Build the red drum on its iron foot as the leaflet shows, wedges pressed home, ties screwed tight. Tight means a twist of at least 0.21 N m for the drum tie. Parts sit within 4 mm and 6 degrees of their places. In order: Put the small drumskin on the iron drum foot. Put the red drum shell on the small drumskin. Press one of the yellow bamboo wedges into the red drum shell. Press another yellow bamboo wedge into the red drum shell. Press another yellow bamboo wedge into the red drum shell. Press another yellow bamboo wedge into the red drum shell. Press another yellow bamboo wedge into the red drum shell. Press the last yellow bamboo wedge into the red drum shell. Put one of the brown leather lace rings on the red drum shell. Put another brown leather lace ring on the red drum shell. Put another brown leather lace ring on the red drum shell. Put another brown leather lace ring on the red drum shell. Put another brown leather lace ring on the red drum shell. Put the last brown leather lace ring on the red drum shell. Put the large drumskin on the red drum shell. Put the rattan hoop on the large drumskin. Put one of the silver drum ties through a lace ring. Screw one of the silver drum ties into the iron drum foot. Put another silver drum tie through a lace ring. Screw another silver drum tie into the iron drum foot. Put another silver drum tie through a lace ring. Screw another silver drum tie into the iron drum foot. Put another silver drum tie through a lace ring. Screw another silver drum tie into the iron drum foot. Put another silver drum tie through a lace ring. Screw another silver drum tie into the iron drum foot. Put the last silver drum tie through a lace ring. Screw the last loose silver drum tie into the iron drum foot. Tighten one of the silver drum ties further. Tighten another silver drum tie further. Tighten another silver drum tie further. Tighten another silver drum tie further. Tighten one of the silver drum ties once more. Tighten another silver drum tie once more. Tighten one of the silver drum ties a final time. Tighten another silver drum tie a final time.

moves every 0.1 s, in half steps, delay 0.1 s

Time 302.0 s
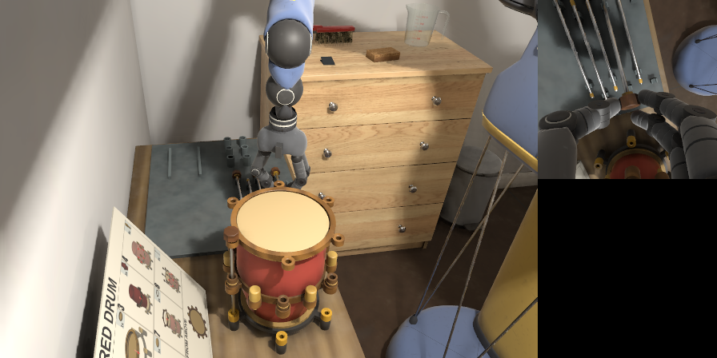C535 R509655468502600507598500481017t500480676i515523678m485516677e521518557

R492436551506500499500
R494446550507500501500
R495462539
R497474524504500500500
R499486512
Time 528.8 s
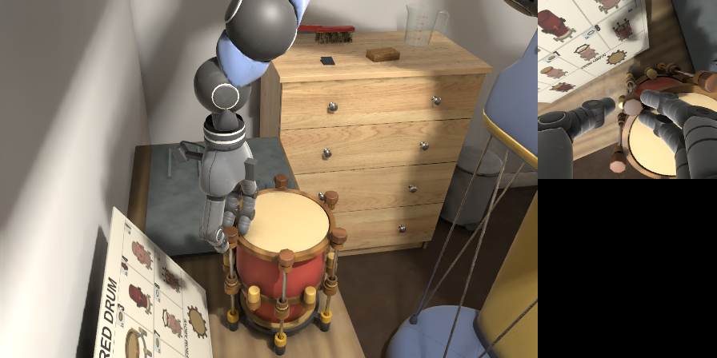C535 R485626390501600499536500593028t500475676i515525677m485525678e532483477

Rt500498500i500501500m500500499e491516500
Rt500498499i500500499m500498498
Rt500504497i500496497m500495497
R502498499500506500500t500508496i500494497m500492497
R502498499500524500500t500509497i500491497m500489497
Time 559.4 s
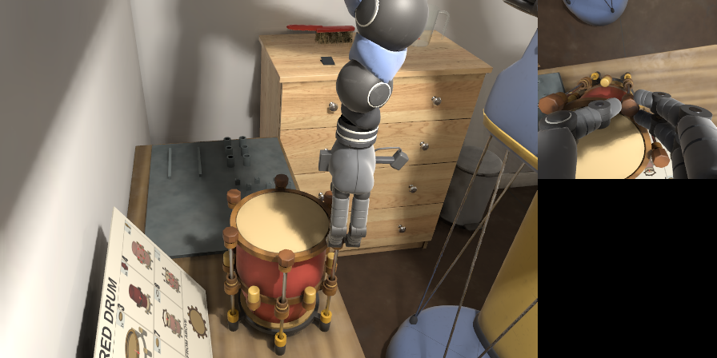C535 R533626392501600499484499401016t500480675i515518677m485520677e521499494

R503498496500536500500
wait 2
R501498497t500508498i500496499m500494499
Rt500503499i500499499m500498499
Rt500499500i500501500m500501500
R501498497t500498500i500502500m500502500
Rt500497500i500503500m500504500
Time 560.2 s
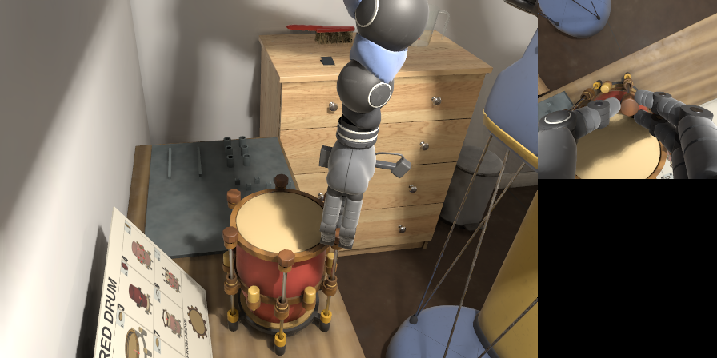C535 R533626392501600499469499405019t500478676i515519677m485521678e521500494

Rt500497500i500504500m500505500
Rt500497500i500504500
Rm500502500
Rt500498500i500503501m500501500
Rt500498500i500503501m500501500
R502494499i500503501
R502472504500492500500
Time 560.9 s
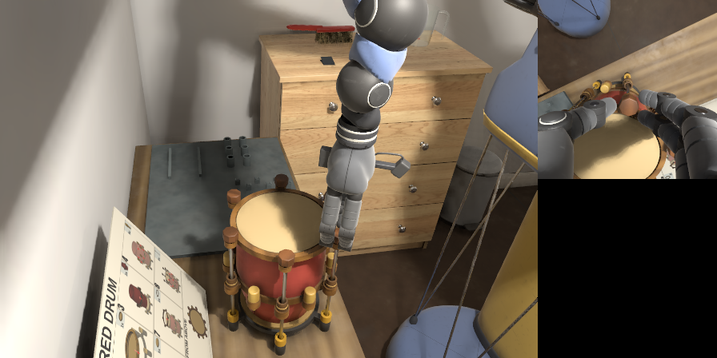C535 R533626392501600499468499405030t500473676i515525678m485526678e521500494

R503452510500480500500t500499500
R502454530500450500500e513456534
R500470549501420502500e514454545
R498482557501406502500e511460553
R500490556502406499500e509468549
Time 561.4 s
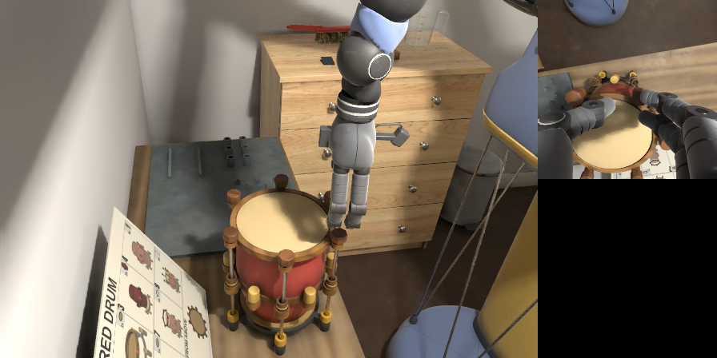C535 R532617400500600498512498401032t500472676i515526678m485526678e524489504

R497498555502406499500e509474547
R498506553502406499500e507480544
R500518552502408499500e505488540
R499528550500416500500e502496535
R500532536500438500500
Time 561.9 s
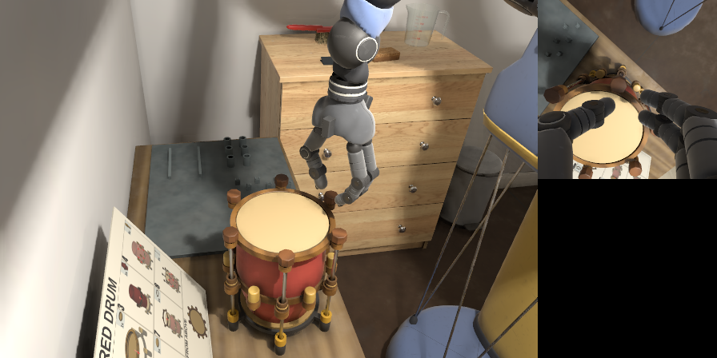C535 R532619415501600498584498445032t500472676i515526678m485526678e526483515

R502534517500470500500
R504528503
R501512497501500502500
R503500496501500502500
R504496500
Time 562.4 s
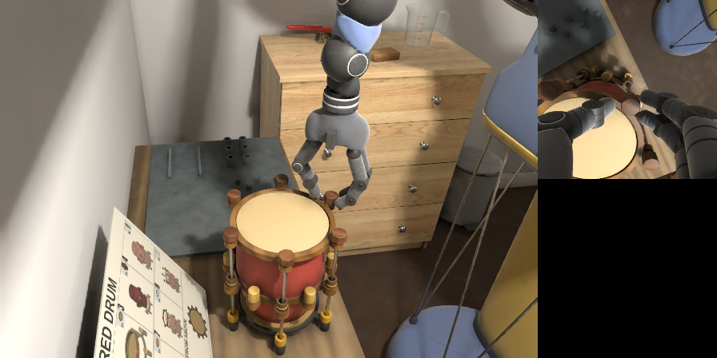C535 R531626419501600498593498464032t500472676i515526678m485526678e525486515

hold
hold
Rt500503500i500496500m500497500
Rt500510500i500489500m500489500
Rt500510500
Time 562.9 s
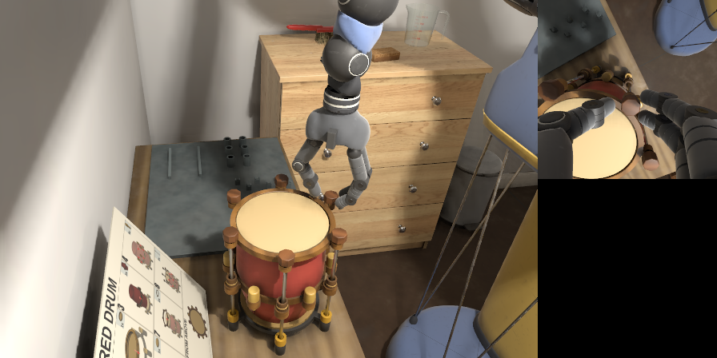C535 R531626419501600498593498464029t500474676i515525678m485525678e525486515

Rt500503499i500497499m500497499
Rt500507496i500493496m500494496
Rt500516492i500487494m500488494
R501498497500504500500t500517493i500485494m500487495
R502496499500522500500t500518493i500483494m500485495
